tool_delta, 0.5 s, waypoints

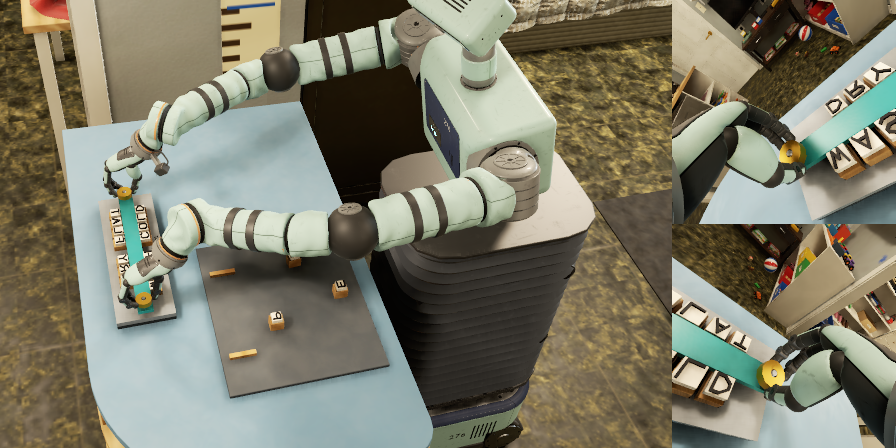R -348 1255 1272, 0 100 1, -100 0 0, 17, tips 10 23 104, 24 55 105, 4 49 103. L -263 1253 987, 0 100 0, 91 0 42, 24, tips 12 -21 104, 20 -57 105, 5 -58 105. Base. Camera 1308, 5 72 69, 100 -8 0

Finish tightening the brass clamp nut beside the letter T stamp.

R506499500500500504484t515536481i493476489m501494497 L500500500500500500485t503489497i500506499m500505499 B500500500
